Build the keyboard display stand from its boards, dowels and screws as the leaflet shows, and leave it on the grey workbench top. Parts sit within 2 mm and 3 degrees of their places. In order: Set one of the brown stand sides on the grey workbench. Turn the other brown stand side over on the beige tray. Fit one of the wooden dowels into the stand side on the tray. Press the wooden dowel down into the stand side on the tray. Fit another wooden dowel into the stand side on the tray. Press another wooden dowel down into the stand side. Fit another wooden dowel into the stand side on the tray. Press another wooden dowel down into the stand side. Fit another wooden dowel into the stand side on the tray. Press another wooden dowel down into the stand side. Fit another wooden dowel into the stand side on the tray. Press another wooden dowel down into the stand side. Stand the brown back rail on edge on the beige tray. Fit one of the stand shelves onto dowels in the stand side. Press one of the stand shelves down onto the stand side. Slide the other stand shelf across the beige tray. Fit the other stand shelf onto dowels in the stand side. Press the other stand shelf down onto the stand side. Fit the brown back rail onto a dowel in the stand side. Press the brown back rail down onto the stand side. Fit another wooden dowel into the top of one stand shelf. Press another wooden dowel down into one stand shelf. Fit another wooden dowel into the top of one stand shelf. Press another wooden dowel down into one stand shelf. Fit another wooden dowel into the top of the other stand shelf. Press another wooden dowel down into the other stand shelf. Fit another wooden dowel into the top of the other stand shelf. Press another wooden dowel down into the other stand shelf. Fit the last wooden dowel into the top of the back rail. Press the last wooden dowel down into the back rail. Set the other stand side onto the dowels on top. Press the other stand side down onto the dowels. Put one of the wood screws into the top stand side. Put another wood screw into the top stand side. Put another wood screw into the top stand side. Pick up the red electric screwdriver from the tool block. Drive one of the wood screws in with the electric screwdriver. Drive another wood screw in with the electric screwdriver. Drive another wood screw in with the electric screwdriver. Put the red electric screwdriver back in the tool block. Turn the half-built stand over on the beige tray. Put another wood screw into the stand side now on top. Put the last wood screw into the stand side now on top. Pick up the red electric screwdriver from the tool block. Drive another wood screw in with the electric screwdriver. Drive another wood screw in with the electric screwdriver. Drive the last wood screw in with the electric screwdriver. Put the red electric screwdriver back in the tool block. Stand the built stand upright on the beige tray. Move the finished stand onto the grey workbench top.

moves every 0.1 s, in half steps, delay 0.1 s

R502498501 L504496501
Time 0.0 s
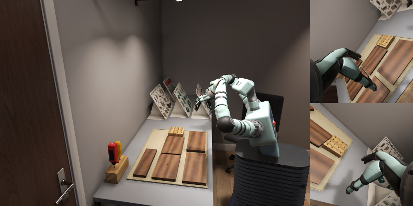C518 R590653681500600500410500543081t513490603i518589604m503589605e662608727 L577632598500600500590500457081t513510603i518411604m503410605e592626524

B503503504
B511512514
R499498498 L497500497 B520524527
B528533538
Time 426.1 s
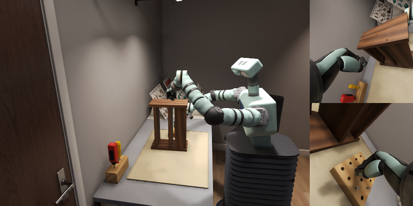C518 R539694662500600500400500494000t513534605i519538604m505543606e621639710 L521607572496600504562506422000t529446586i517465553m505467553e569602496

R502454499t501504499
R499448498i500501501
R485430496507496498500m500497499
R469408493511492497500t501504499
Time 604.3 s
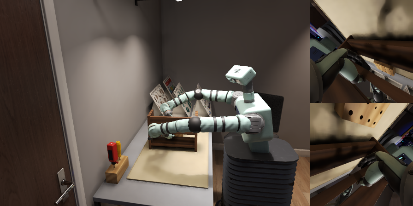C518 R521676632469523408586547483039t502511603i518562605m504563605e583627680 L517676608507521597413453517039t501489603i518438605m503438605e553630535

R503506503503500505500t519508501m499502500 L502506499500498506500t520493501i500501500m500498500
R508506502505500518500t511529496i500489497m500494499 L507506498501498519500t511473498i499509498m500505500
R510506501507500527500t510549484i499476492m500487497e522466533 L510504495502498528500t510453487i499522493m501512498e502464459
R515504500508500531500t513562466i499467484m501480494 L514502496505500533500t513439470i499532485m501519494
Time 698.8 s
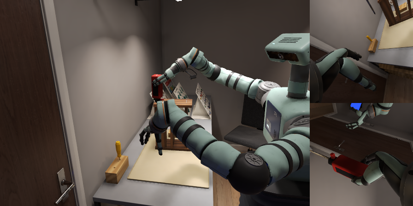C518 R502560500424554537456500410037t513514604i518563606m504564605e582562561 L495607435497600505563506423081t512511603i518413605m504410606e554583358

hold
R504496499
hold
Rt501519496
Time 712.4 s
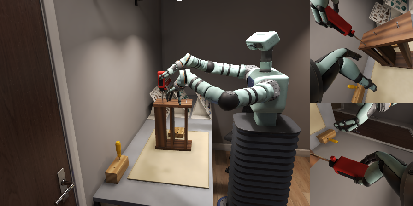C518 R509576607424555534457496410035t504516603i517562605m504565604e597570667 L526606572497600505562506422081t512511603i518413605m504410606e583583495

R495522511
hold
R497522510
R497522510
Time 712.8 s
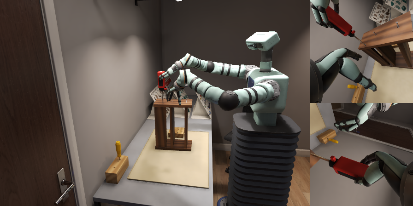C518 R509576607424555534457496410035t504516603i517562605m504565604e597571668 L526606572497600505562506422081t512511603i518413605m504410606e583583495

hold
R495522511
hold
hold
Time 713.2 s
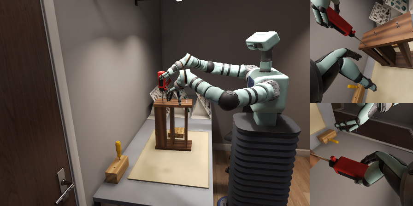C518 R509576607424555534457496410035t504516603i517562605m504565604e597571668 L526606572497600505562506422081t512511603i518413605m504410606e583583495

R495522509
hold
hold
hold
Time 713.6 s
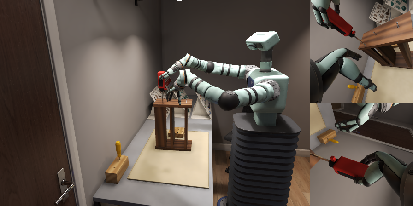C518 R509577607424555534457496410035t504516603i517562605m504565604e597571668 L526606572497600505562506422081t512511603i518413605m504410606e583583495

hold
hold
R497520510
R497520510
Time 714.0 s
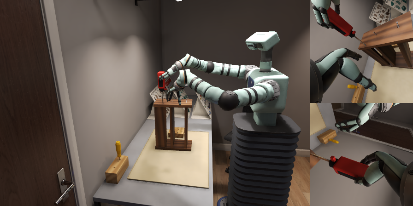C518 R509577607424555534457496410035t504516603i517562605m504565604e597571668 L526606572497600505562506422081t512511603i518413605m504410606e583583495

hold
R495520511
hold
hold
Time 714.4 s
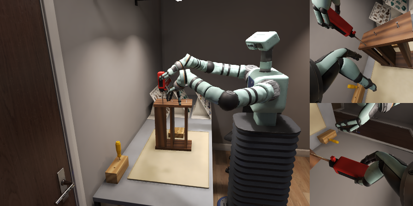C518 R509577607424555534457496410035t504516603i517562605m504565604e597571668 L526606572497600505562506422081t512511603i518413605m504410606e583583495

R497520510
hold
hold
hold
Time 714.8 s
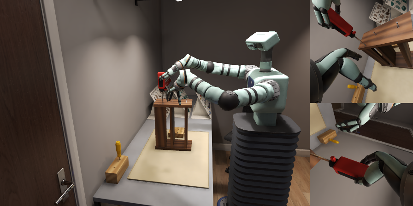C518 R509577607424555534457496410035t504516603i517562605m504565604e597571668 L526606572497600505562506422081t512511603i518413605m504410606e583583495

hold
hold
R495522509
R497526510
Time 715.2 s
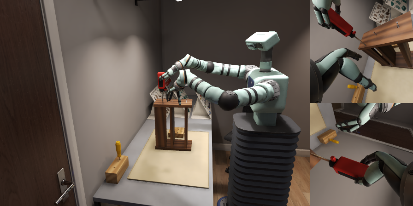C518 R509577607424555534457496410035t504516603i517562605m504565604e597571668 L526606572497600505562506422081t512511603i518413605m504410606e583583495

hold
hold
R492526512
hold
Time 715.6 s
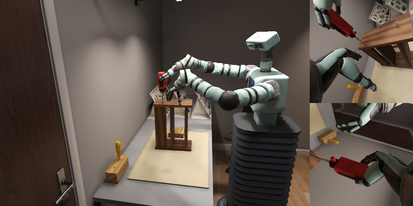C518 R510578607423555534457496410035t503516603i517562605m504565604e597572668 L526606572497600505562506422081t512511603i518413605m504410606e583583495

hold
hold
hold
hold
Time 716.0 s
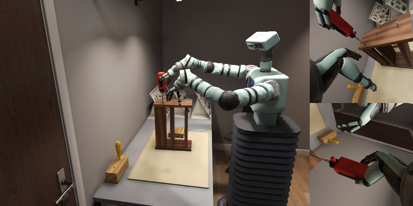C518 R510578607423555534457496410035t503516603i517562605m504565604e597572668 L526606572497600505562506422081t512511603i518413605m504410606e583583495

hold
R494524513
hold
hold
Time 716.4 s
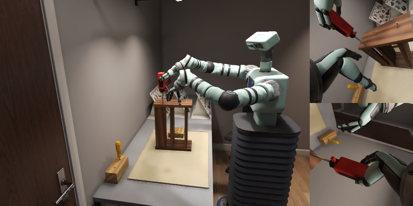C518 R510578607423555533457496410035t502516603i517562605m504565604e597572668 L526606572497600505562506422081t512511603i518413605m504410606e583583495

hold
R492524512
hold
hold
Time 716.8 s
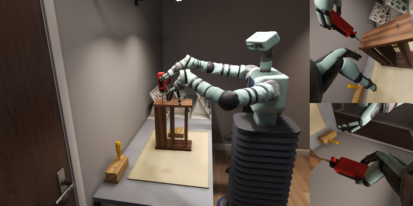C518 R510578607423555533457496410035t502516603i517562605m504565604e597572668 L526606572497600505562506422081t512511603i518413605m504410606e583583495

hold
R495524511
hold
hold
hold
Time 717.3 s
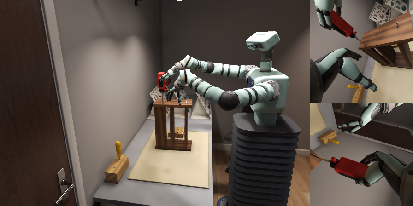C518 R510579607423555534457496410035t502516603i517562605m504565604e597572668 L526606572497600505562506422081t512511603i518413605m504410606e583583495

R493524510
R493526510
R495528511
hold
